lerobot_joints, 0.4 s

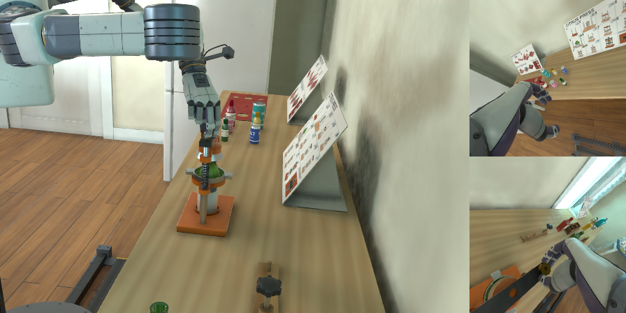R joints 103 51 -108 121 79 -113 158, 447 -294 276, 2 1 -100, -2 -100 -1, 23, tips 14 27 124, 24 65 126, 5 64 125, -10 43 56, -22 42 51. L joints 100 81 -82 127 75 -78 47, 470 329 383, 0 0 -100, -100 0 0, 52, tips 15 -13 124, 24 -80 125, 7 -80 125, -10 -40 66, -21 -39 60. Torso joints 765. Base. Camera 34 -1243 636, 43 82 -38, 90 -44 7
{"right_j1.pos": 102.6, "right_j2.pos": 50.8, "right_j3.pos": -107.6, "right_j4.pos": 120.5, "right_j5.pos": 79.0, "right_j6.pos": -113.1, "right_j7.pos": 158.3, "right_grip.pos": 24, "right_thumb_x.pos": 14.0, "right_thumb_y.pos": 26.5, "right_thumb_z.pos": 124.3, "right_index_x.pos": 23.9, "right_index_y.pos": 64.8, "right_index_z.pos": 126.0, "right_middle_x.pos": 5.2, "right_middle_y.pos": 63.9, "right_middle_z.pos": 124.5, "right_ring_x.pos": -10.1, "right_ring_y.pos": 43.0, "right_ring_z.pos": 55.6, "right_little_x.pos": -21.9, "right_little_y.pos": 42.0, "right_little_z.pos": 51.1, "left_j1.pos": 99.9, "left_j2.pos": 81.1, "left_j3.pos": -82.0, "left_j4.pos": 127.0, "left_j5.pos": 74.9, "left_j6.pos": -77.5, "left_j7.pos": 47.0, "left_grip.pos": 54, "left_thumb_x.pos": 14.7, "left_thumb_y.pos": -12.8, "left_thumb_z.pos": 124.4, "left_index_x.pos": 23.8, "left_index_y.pos": -80.0, "left_index_z.pos": 125.4, "left_middle_x.pos": 6.6, "left_middle_y.pos": -80.1, "left_middle_z.pos": 125.3, "left_ring_x.pos": -9.7, "left_ring_y.pos": -40.2, "left_ring_z.pos": 65.7, "left_little_x.pos": -21.0, "left_little_y.pos": -38.6, "left_little_z.pos": 59.9, "t1.pos": 764.7, "forward.pos": 0.0, "left.pos": 0.0, "turn_left.pos": 0.0}

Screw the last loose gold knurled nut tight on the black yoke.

{"right_j1.pos": 106.7, "right_j2.pos": 63.5, "right_j3.pos": -111.8, "right_j4.pos": 134.7, "right_j5.pos": 56.8, "right_j6.pos": -96.1, "right_j7.pos": 116.7, "right_grip.pos": 41, "right_thumb_x.pos": 15.0, "right_thumb_y.pos": 19.4, "right_thumb_z.pos": 124.3, "right_index_x.pos": 23.7, "right_index_y.pos": 73.6, "right_index_z.pos": 125.8, "right_middle_x.pos": 6.2, "right_middle_y.pos": 73.9, "right_middle_z.pos": 125.0, "right_ring_x.pos": -10.0, "right_ring_y.pos": 41.0, "right_ring_z.pos": 61.6, "right_little_x.pos": -21.0, "right_little_y.pos": 38.9, "right_little_z.pos": 56.5, "left_j1.pos": 100.0, "left_j2.pos": 80.9, "left_j3.pos": -81.9, "left_j4.pos": 127.0, "left_j5.pos": 75.0, "left_j6.pos": -77.8, "left_j7.pos": 47.1, "left_grip.pos": 55, "left_thumb_x.pos": 14.7, "left_thumb_y.pos": -12.9, "left_thumb_z.pos": 124.4, "left_index_x.pos": 24.3, "left_index_y.pos": -79.9, "left_index_z.pos": 125.4, "left_middle_x.pos": 6.5, "left_middle_y.pos": -80.2, "left_middle_z.pos": 125.2, "left_ring_x.pos": -9.8, "left_ring_y.pos": -40.1, "left_ring_z.pos": 65.5, "left_little_x.pos": -20.7, "left_little_y.pos": -38.6, "left_little_z.pos": 60.0, "t1.pos": 763.8, "forward.pos": 0.0, "left.pos": 0.1, "turn_left.pos": 0.0}
